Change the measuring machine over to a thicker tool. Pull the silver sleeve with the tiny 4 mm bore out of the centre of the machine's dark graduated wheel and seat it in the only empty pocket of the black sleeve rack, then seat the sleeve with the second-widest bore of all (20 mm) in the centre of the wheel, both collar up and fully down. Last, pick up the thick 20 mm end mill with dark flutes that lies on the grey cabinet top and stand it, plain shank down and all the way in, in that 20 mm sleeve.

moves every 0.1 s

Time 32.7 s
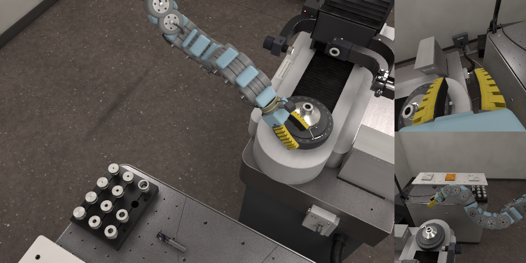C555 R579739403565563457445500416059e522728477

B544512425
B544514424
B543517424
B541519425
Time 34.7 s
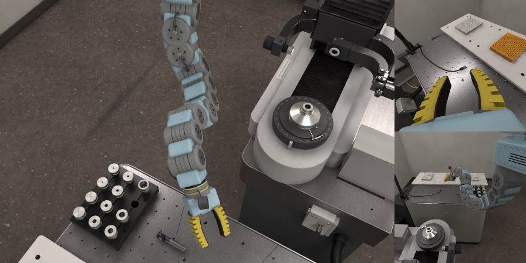C555 R513741331531565431415486449046e505729423

R494513503496480523500
R491514503495476526500
R490514503495473528500
R489515504495471528500
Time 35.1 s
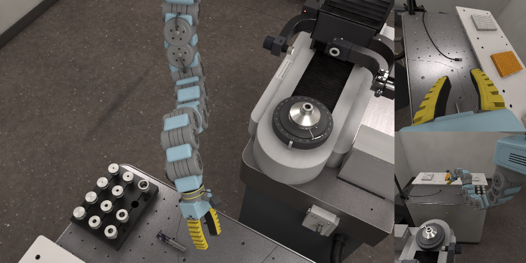C555 R509748333527573437453453425046e498731422

R489514504496470527500
R488514505496470527500
R488513505497469526500
R487513506498468525500
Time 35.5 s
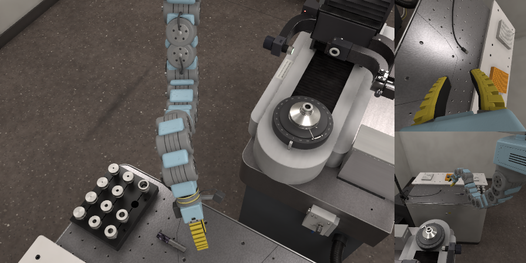C555 R504754335524581446514442419046e490731419

R485512505498467524500
R485514506499467523500
R485514507500466522500
R485512507501465521500
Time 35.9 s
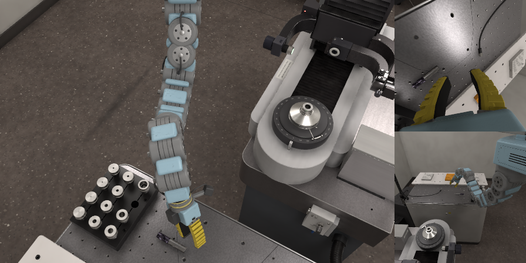C555 R498760338520587455564454439046e482729417

R484511506501465520500
R485510505501465519500
R484512507503464518500
R484513507504463517500
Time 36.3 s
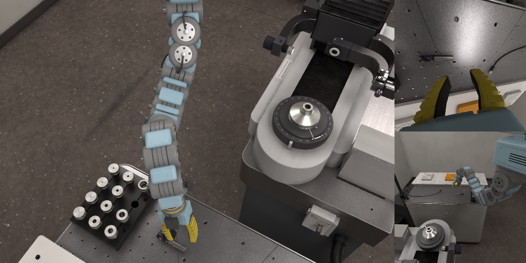C555 R490766341514594470598482491046e477725414

R484512507504463516500
R485513507505462515500
R486514506507462513500
R488514505507462512500
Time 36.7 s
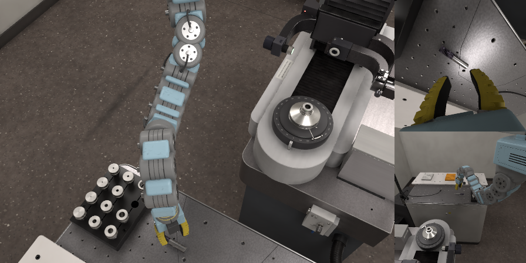C555 R484772344508599485588500547046e477721410

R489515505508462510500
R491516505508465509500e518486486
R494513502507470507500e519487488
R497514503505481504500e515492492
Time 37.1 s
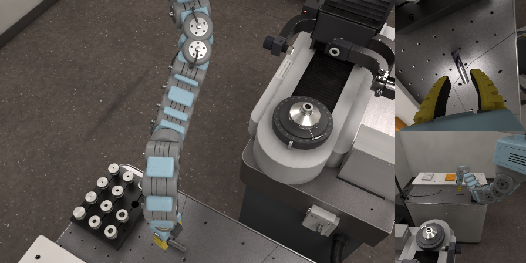C555 R480779346502600499555500583046e483716404

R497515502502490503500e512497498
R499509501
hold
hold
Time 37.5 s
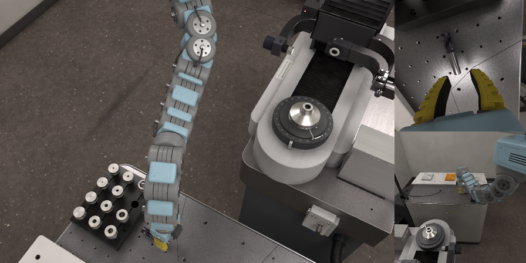C555 R479782346500600500551500586046e486715403

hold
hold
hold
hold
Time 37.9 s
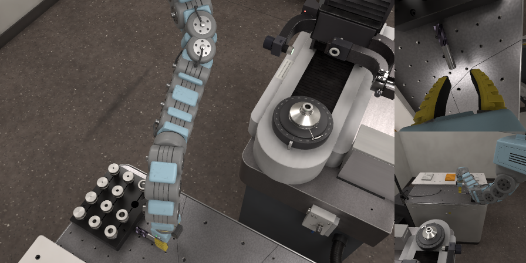C555 R479782346500600500551500586046e486715403

R492500502e498496502
R484500504e496493501
R477500506e496488503
R474499507e492491503
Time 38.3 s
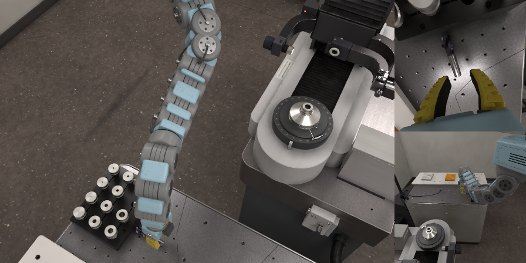C555 R472782348500600500551500586046e485712404

R479500507e490497504
R483501505
R492500502
hold
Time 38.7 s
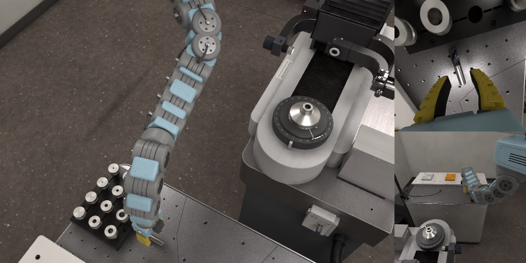C555 R466782350500600500551500586046e481711405

hold
R494505502500499500500
R489511504
R489515504
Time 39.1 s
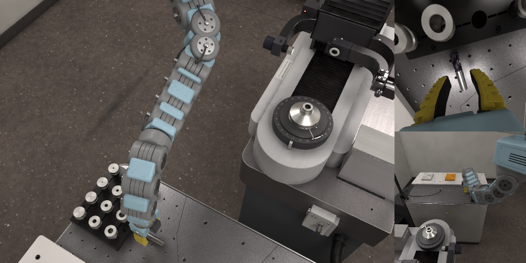C555 R463786352500600500550500587046e480713405

R494517501
R497516500
R500515501
R501513501
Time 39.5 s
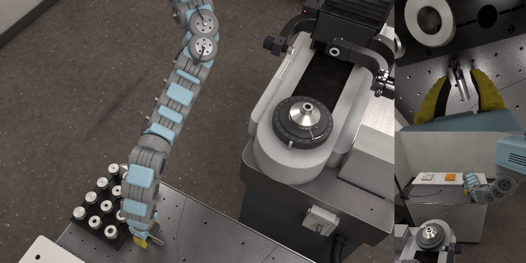C555 R462793352500600500550500587046e479716405

R499508500500500500500
R499504500
hold
hold
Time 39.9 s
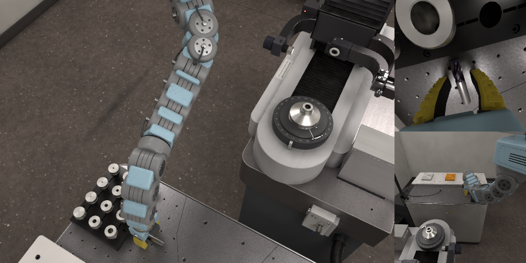C555 R462794352500600500550500587046e479717405

R500501500500500500490
R500501500500500500490
R500501500500500500460
R501501501
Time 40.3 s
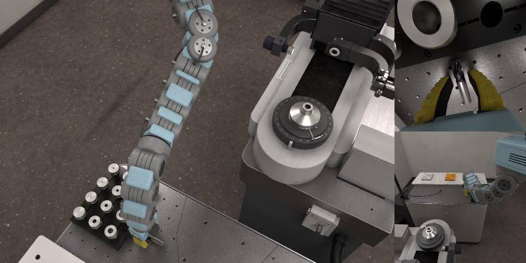C555 R462794351500600500550500587036e479717405

hold
hold
R500500500
R500495500
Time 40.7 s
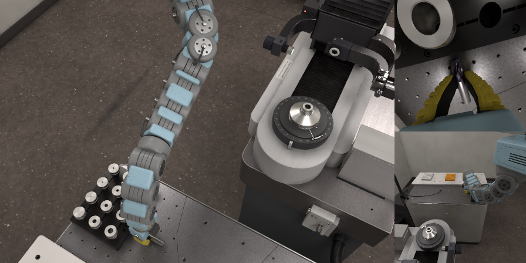C555 R462794352500600500550500587016e479717405

R500487500
R500478499
R500473500e500486501
R501473499e502483500
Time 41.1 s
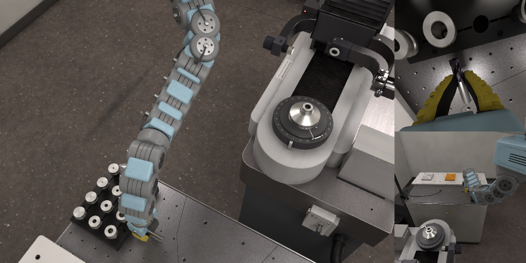C555 R462786352500600500550500587016e478713406

R501475498e504482497
R500481499e506483496
R500487500e506486497
R500493500e504492498
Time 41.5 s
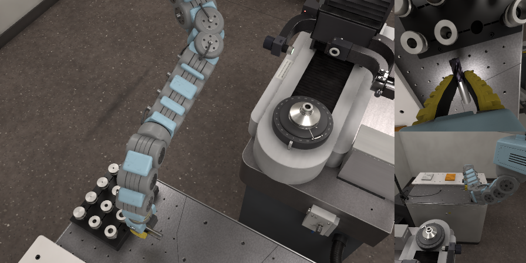C555 R462777352500600500550500587016e480707405

R500497500e502496499
hold
hold
R509492501499506497500
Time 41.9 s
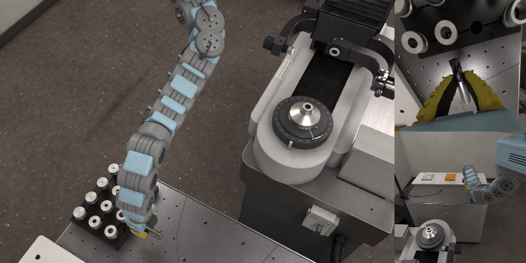C555 R462777352501600500551500586016e481706405

R518485502499511494500
R520485503500510494500
R516488503500508495500
R513491504500507496500
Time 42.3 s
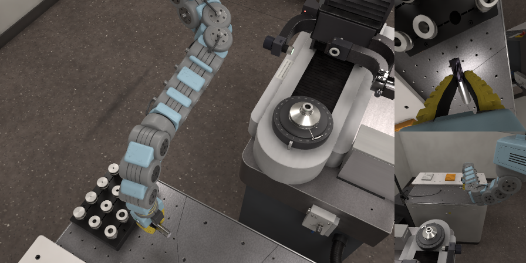C555 R470771353509600498563496577016e485699407

R513491503500507496500e497502508
R512488500500507496500e481515512
R514491505501507495500e472520514
R524489509501509492500e471516516
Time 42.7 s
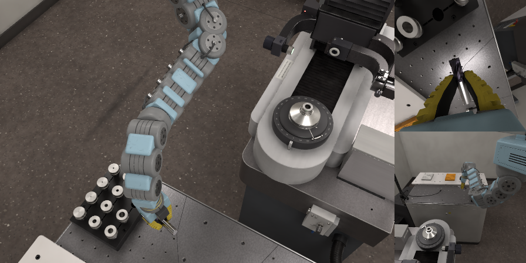C555 R477766355514599496572492569016e480703412

R533486512501511490500e472511516
R536483514502512488500e474507514
R541482518503513486500e475506515
R546481522504513486500e478506514
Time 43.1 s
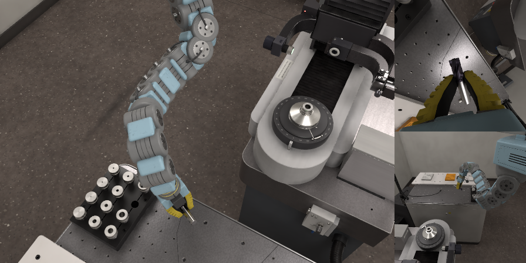C555 R494758361529596493582479554016e469707420

R546482524505511486500e480510510
R544482522505510486500e484513507
R544483523506510486500e489516505
R545484526507510486500
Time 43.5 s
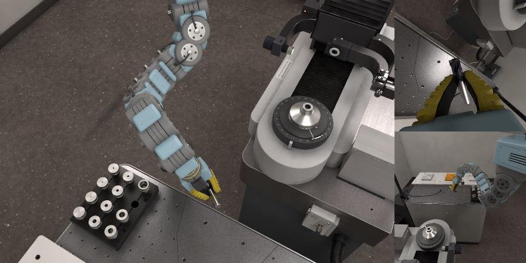C555 R512752370543590493584463540016e463712423

R546484528508510486500
R547486530509511486500
R547485531510511486500
R546485532511510485500
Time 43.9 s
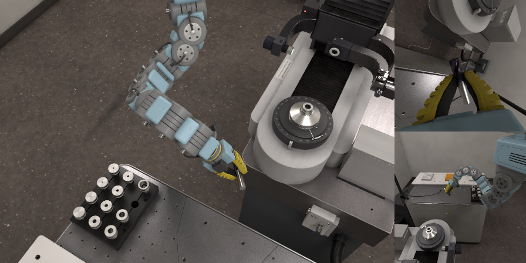C555 R536744384560580495579441517016e464716427

R546487533512510486500e505510510
R546488534513510486500
R545488536515510486500
R545487537517510486500
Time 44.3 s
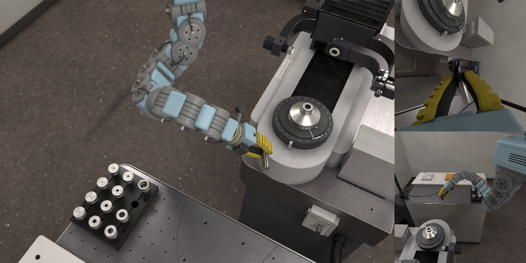C555 R554740397573569499568427495016e468721432

R543489537518510487500e511512512
R543490538520511487500
R541491539523511487500
R540491541526511487500
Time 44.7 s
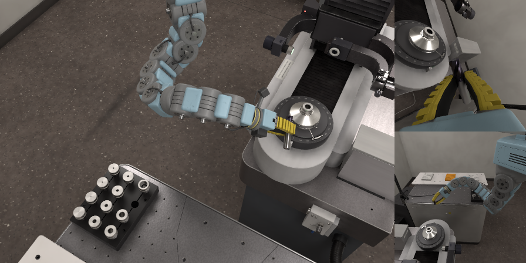C555 R575736416586551505548424457016e474726437

R538493542529510487500e512517517
R536494540531510488500
R531497537532509489500
R526497535533508490500
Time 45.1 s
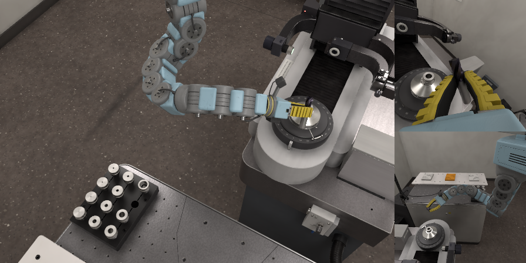C555 R591734432594531512528447420016e480733444

R520499531534507491500
R517501528534506492500e506521519
R513503525534504493500e505522519
R509504522534503494500
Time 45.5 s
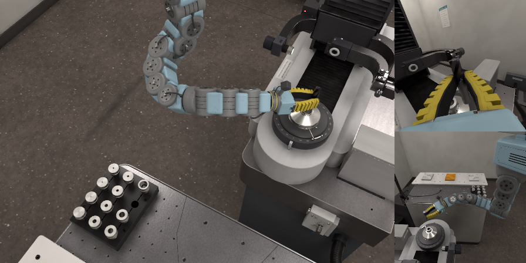C555 R598735443598515516518486403016e483743452

R506507518532502495500
R505511515528501496500
R505514511518500498500
R505515507508500499500
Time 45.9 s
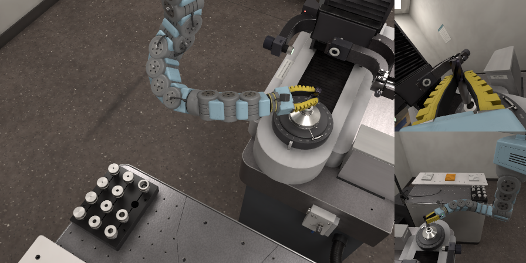C555 R601741450598501518517526405016e486754461

R503511503
R500505501
hold
hold
hold
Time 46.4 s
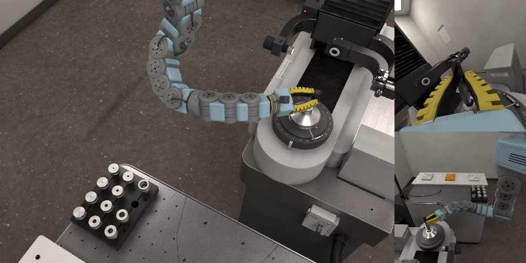C555 R601743451598501517517527405016e487756463

R500501500501500500500
R500504500502501499500
R500505500
R500505500
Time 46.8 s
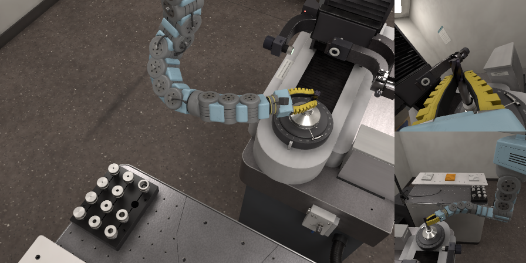C555 R601744451599499517516528405016e487758464

hold
R501501498
R500501498499500500500
R500501500497500499500
